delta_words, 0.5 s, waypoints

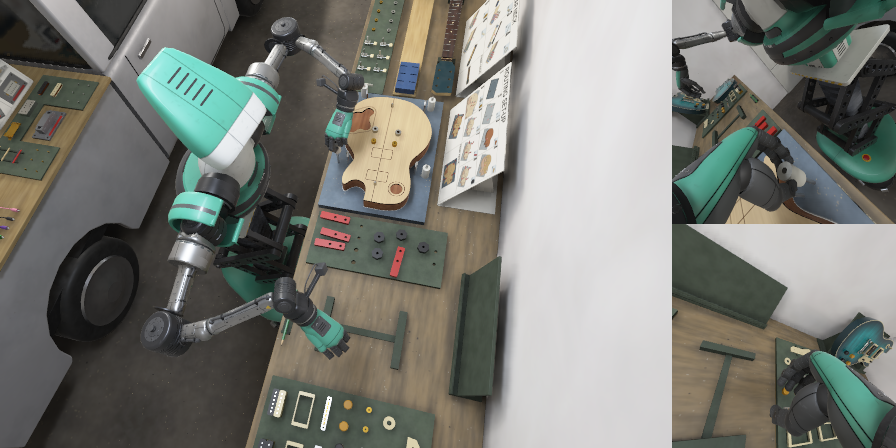R -92 1096 209, 0 100 1, 79 1 -61, 28, tips 15 25 124, 21 68 125, 4 69 125, -12 69 122, -27 71 109. L -92 1180 866, 0 100 0, 47 0 88, 18, tips 15 -28 124, 24 -61 126, 6 -61 125, -10 -43 56, -22 -42 51. Base. Camera 1303, -7 90 43, 100 8 0

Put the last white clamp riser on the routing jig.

R right 0 open 1t500500501i499500500m500500500r500501500l500501500 L right 1 down 7 near 2 tipaway 0 close 15t501486496i498509497m500505498r500500500l501501500 B500500500
